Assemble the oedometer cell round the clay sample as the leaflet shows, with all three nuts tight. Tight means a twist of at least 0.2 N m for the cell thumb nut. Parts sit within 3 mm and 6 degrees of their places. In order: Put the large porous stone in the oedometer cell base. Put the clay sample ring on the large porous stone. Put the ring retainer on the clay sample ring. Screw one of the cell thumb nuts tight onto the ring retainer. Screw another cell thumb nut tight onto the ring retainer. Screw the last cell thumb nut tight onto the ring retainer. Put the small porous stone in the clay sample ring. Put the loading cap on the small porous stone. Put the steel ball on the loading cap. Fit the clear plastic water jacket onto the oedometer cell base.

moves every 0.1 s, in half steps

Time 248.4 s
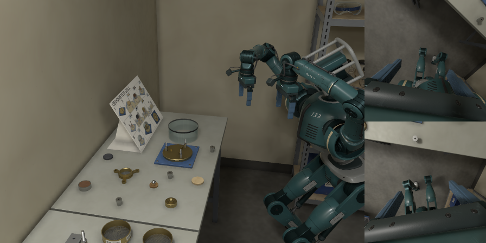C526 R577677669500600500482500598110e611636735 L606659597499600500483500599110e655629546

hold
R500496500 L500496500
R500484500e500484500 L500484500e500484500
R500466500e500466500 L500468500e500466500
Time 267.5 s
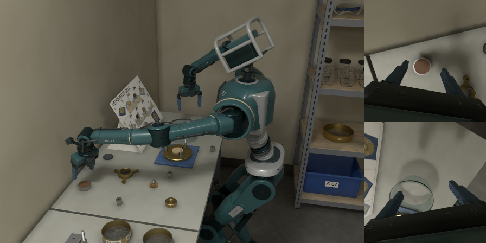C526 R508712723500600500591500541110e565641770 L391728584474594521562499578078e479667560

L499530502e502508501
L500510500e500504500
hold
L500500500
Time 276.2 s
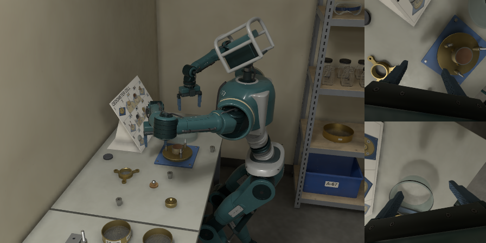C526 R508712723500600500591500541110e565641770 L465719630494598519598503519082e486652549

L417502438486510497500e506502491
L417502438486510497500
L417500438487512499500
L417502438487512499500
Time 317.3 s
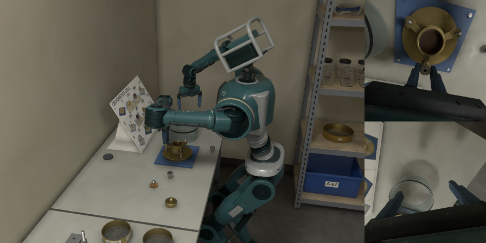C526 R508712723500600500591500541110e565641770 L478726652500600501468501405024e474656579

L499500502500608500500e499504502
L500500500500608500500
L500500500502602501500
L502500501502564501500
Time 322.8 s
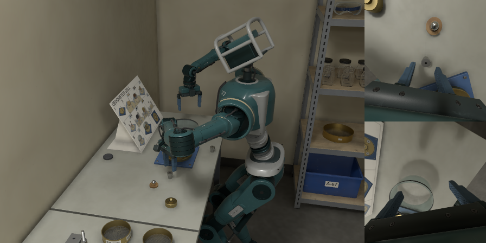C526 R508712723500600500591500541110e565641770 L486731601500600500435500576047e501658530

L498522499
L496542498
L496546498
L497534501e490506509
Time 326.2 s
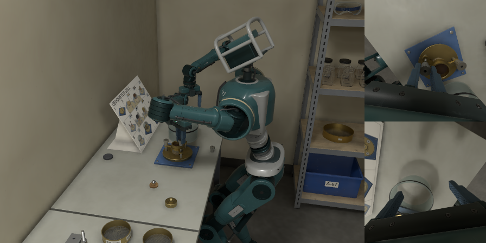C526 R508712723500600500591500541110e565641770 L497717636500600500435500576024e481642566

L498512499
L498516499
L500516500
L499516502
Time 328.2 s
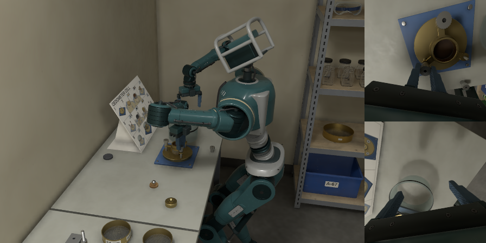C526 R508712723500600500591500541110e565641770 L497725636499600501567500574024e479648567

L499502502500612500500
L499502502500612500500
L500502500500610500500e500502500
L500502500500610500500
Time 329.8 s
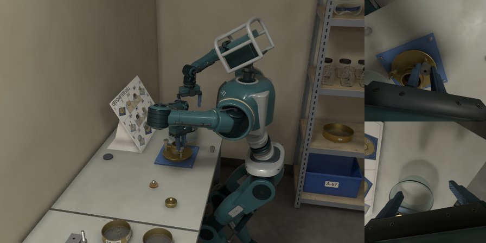C526 R508712723500600500591500541110e565641770 L497725636499600501423500437024e478650566

L499500502500610500500
L499500502500604500500
L499500502502564501500
L499500502502524501500e502494501
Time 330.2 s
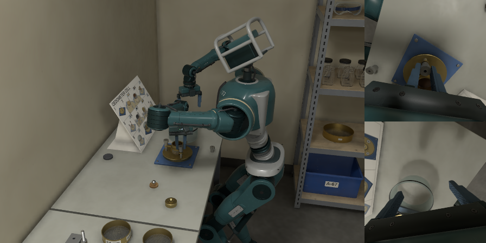C526 R508712723500600500591500541110e565641770 L497725636499600501400499490024e478651566

hold
hold
L499500502500454500510
L499500502500408500508
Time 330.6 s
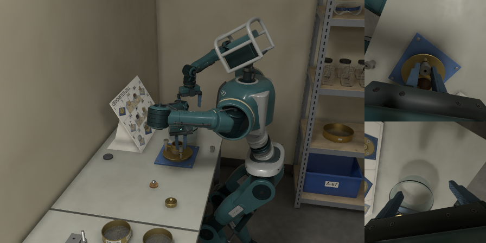C526 R508712723500600500591500541110e565641770 L497725636499600501405499469031e478650566

L499500502500388500500
L500500500500388500500e500496500
L501500498500386500500
L500500500500388500500e501492503
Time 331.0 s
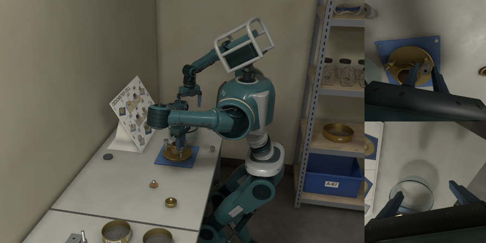C526 R508712723500600500591500541110e565641770 L497725636499600501460500409032e478650566

L500500500500390500500
L500500500500388500500
L501500498500386500500
L500500500500388500500e501492503
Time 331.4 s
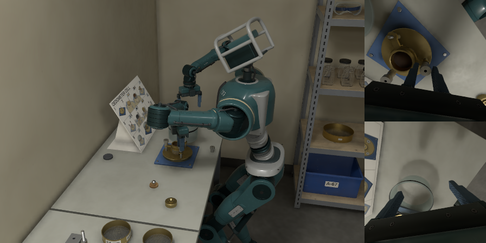C526 R508712723500600500591500541110e565641770 L497725636499600501541501409032e478650566

L500500500500388500500
L500498500500388500500
L500500500500390500500
L500500500500388500500e500496504
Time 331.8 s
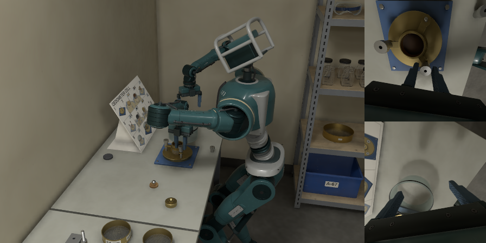C526 R508712723500600500591500541110e565641770 L497725636499600501595501469032e479649566

L500500500500388500500
L500500500501388498500
L500500500501388498500e502494501
L498500499500388500500
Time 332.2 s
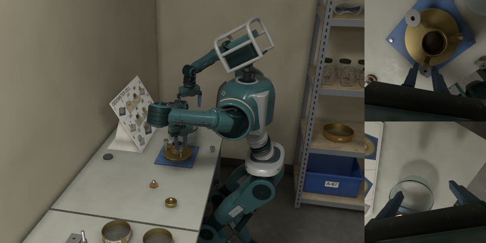C526 R508712723500600500591500541110e565641770 L497725636500600501587500550032e479648566

L500498500500388500500
L500498500500388500500
L500500500500388500500e501492503
L499500502500388500500
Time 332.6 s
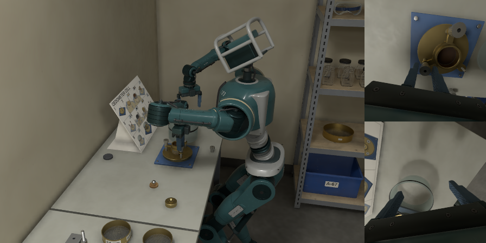C526 R508712723500600500591500541110e565641770 L497725636499600501522499598032e479647567

L500500500500388500500
L500500500500388500500e500496500
L500500500500388500500
L500500500500404500468
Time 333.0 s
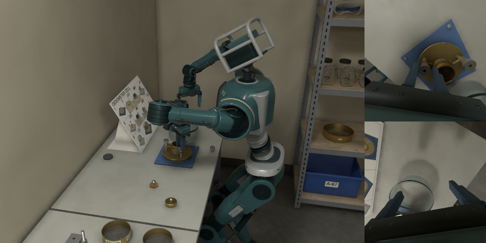C526 R508712723500600500591500541110e565641770 L497725636499600501443499582031e479646567

L500500500500480500500e500496500
L500500500500564500500
L499500502500604500500
L499500502502612501500e501504498
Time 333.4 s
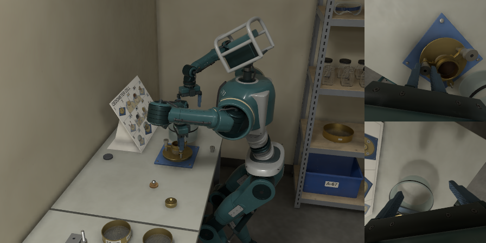C526 R508712723500600500591500541110e565641770 L497725636499600500483499599024e479647567

L499500502502614501500
L499500502500614500500
L499500502500612500500e499502497
L499500502500612500500
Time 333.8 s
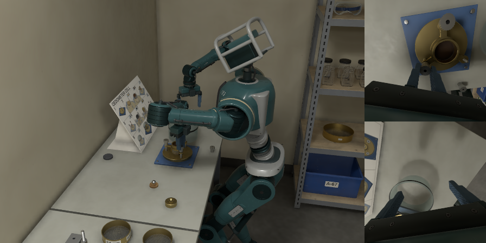C526 R508712723500600500591500541110e565641770 L497725636499600501562500578024e479647567

L499500502500612500500
L499500502500612500500e499500497
L499500502500612500500
L499500502500614500500
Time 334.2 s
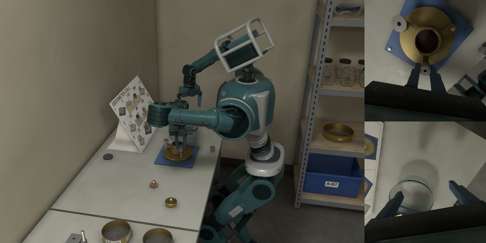C526 R508712723500600500591500541110e565641770 L497725636499600500600501506024e479648567

L497500501500612500500e500500500
L497500501500612500500
L497500501500612500500
L497500501502612501500e501504498
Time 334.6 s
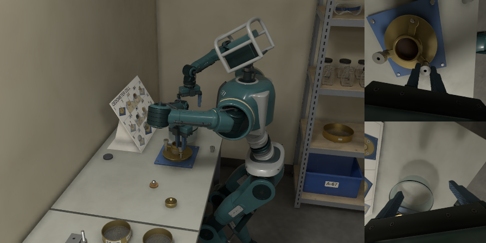C526 R508712723500600500591500541110e565641770 L497725636499600500571501430024e478649566

L497500501500612500500
L497500501500612500500
L497500501500612500500e500502500
L497500501500612500500
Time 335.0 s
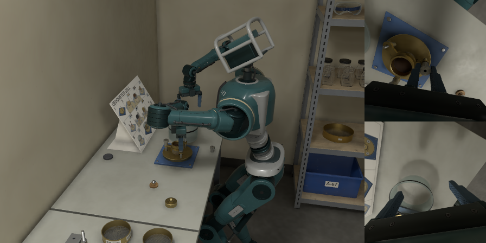C526 R508712723500600500591500541110e565641770 L497725636499600500496500400024e478649566

L497500501502612501500
L497500501502612501500e502500501
L497500501500614500500
L497500501500612500500
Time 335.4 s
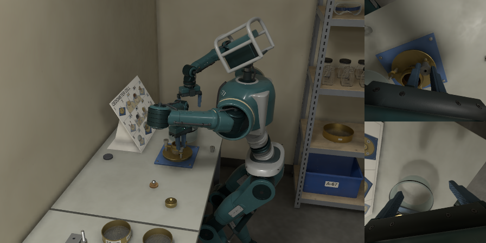C526 R508712723500600500591500541110e565641770 L497725636499600500423500436024e478650566

L497500501500612500500e500500500
L499500502500604500500
L499500502500566500500
hold
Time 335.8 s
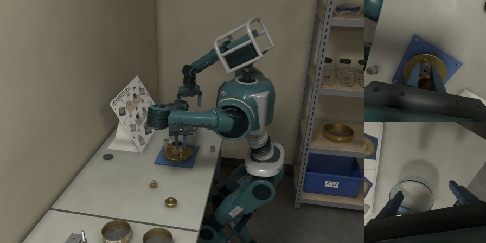C526 R508712723500600500591500541110e565641770 L497725636499600500400499491024e478650566

hold
hold
L499500502502454501510
L499500502502406501508
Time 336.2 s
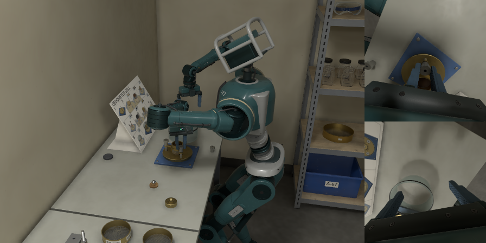C526 R508712723500600500591500541110e565641770 L497725636499600501405499470029e478650566

L499500502500386500500e500494500
L500500500500386500500
L500500500500388500500
L500500500500390500500e500496500
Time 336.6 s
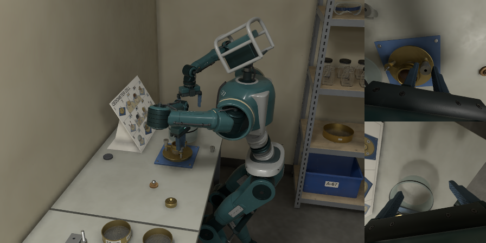C526 R508712723500600500591500541110e565641770 L497725636499600501459500409032e478650566

L500500500500388500500
L500500500500388500500
L500500500500388500500e499498497
L500500500500388500500
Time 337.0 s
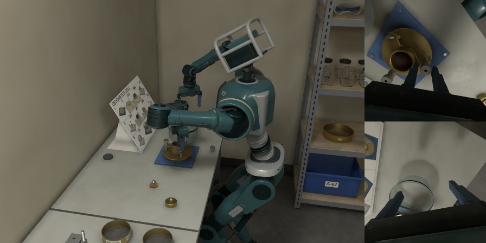C526 R508712723500600500591500541110e565641770 L497725636499600501540501408032e478650566

L500500500500386500500e501490503
L500500500500386500500
L500500500500388500500
L500500500500388500500
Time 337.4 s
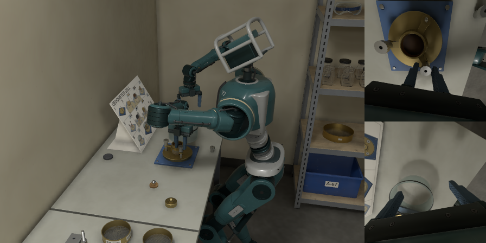C526 R508712723500600500591500541110e565641770 L497725636499600501595501469032e478649567

L500500500500388500500e500494500
L500500500500388500500
L501500498500390500500
L500500500501388498500e502496496
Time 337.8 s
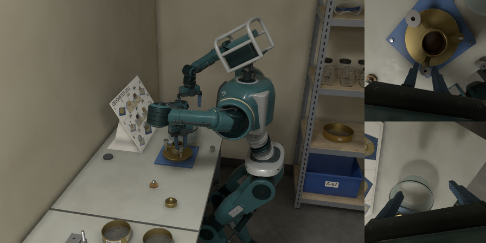C526 R508712723500600500591500541110e565641770 L497725636499600501587501549032e478648567

L500500500501388498500
L500500500500388500500
L500500500500388500500e501494503
L500500500500388500500
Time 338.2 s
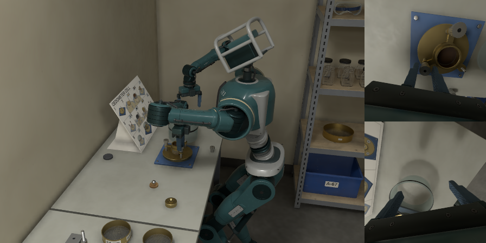C526 R508712723500600500591500541110e565641770 L497725636500600501521499598032e479647567

L500500500500388500500
L500500500500390500500
L500500500500390500500e502490501
L500500500500402500468
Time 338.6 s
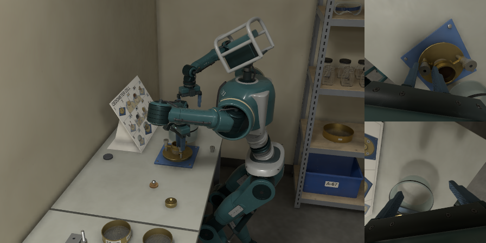C526 R508712723500600500591500541110e565641770 L497725636499600501443499582032e479646567

L500500500500480500500
L500500500500564500500
L497500501500606500500
L499500502500612500500e499500502
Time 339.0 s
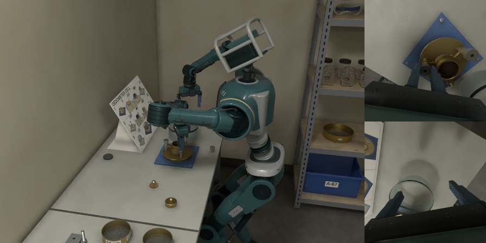C526 R508712723500600500591500541110e565641770 L497725636500600500484499599024e479647567

L499500502502612501500
L499500502502612501500
L499500502502612501500e500502500
L499500502500614500500
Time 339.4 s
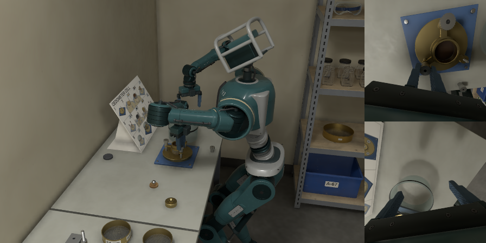C526 R508712723500600500591500541110e565641770 L497725636499600501562500578024e479647567

L499500502500612500500
L497500501502612501500e502502496
L499500502502612501500
L499500502500612500500
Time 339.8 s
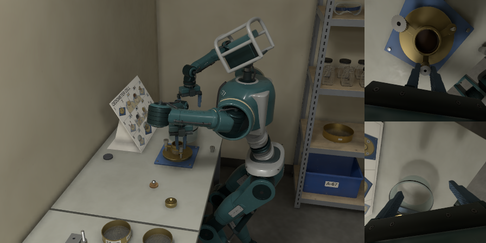C526 R508712723500600500591500541110e565641770 L497725636499600501600501506024e479648566

L499500502500612500500
L499500502500612500500e499500497
L497500501500610500500
L497500501500612500500
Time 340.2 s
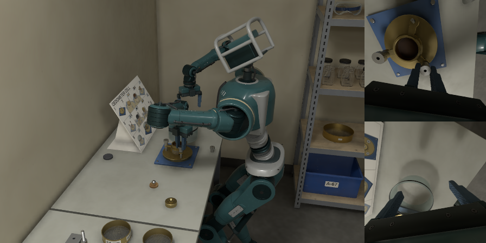C526 R508712723500600500591500541110e565641770 L497725636499600501572501430024e478649566

L497500501500612500500e500500500
L499500502500612500500
L499500502500612500500
L499500502500612500500e499500497
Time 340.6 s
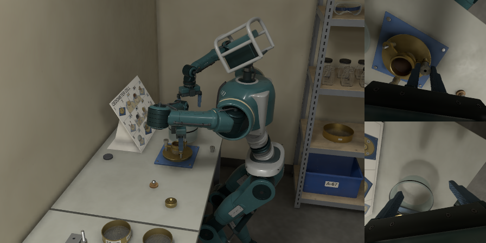C526 R508712723500600500591500541110e565641770 L497725636499600501496501400024e478650566

L497500501500612500500
L497500501500612500500
L499500502500612500500e499502502
L499500502500612500500
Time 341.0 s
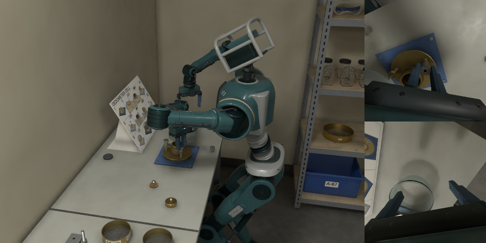C526 R508712723500600500591500541110e565641770 L497725636499600500423500436024e478650566

L499500502500612500500e499500497
L499500502500606500500
L499500502500566500500
L499500502500524500500
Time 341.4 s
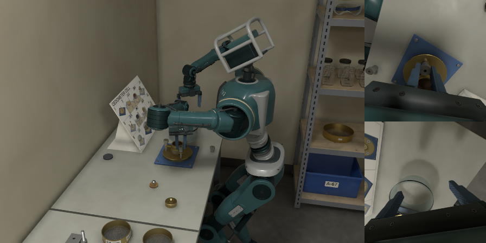C526 R508712723500600500591500541110e565641770 L497725636499600500400499491024e478651566

hold
hold
L499500502502452501510e502492501
L499500502502406501508
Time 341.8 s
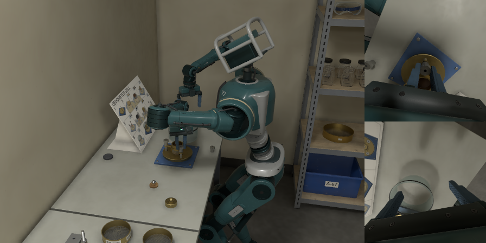C526 R508712723500600500591500541110e565641770 L497725636499600501405499469028e478650566

L499500502500388500500
L500500500501386498500e501498498
L500500500500388500500
L500500500500388500500
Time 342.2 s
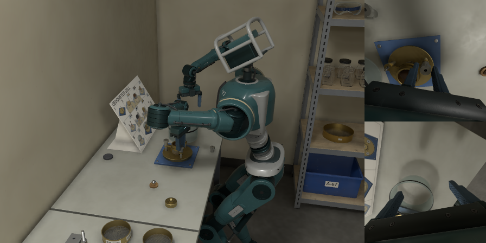C526 R508712723500600500591500541110e565641770 L497725636499600501459500409032e478650566

L500500500500388500500e500496500
L501500498500388500500
L500500500500388500500
L500500500500390500500e501494503
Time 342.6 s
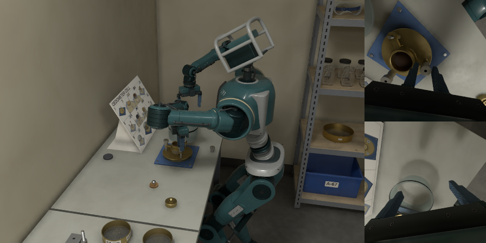C526 R508712723500600500591500541110e565641770 L497725636499600501540501409032e478650566

L498500499500388500500
L500500500500388500500
L500500500501386498500e501498498
L500500500501388498500
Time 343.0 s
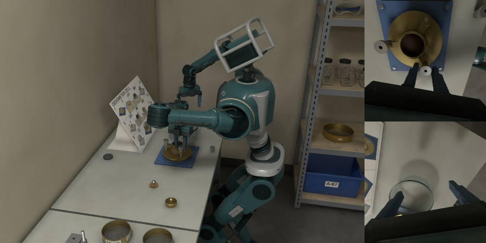C526 R508712723500600500591500541110e565641770 L497725636499600501595501469032e479649566

L500500500500388500500
L500500500500388500500e501496503
L500500500500388500500
L500500500500390500500
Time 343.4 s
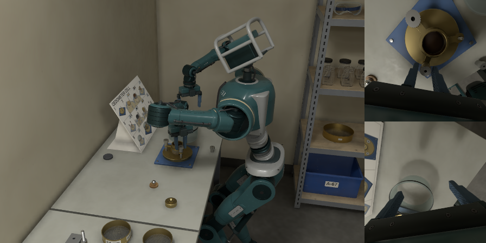C526 R508712723500600500591500541110e565641770 L497725636499600501587501549032e479648566

L500500500500388500500e499496502
L500500500501388498500
L500500500501386498500e502494501
L500500500500388500500
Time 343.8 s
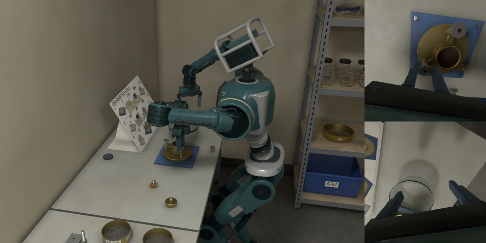C526 R508712723500600500591500541110e565641770 L497725636500600501521499598032e479647567

L500500500500388500500
L500500500500388500500e501494503
L500500500500388500500
L500500500500404500468
